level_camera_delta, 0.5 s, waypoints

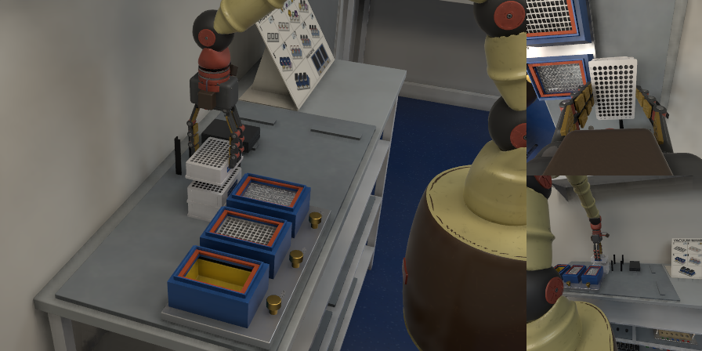R -84 739 1258, 0 100 0, -94 0 35, 81. Base. Camera 1752, 2 53 85, 100 -3 0

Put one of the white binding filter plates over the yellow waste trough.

R512498373500570500494 B500500500
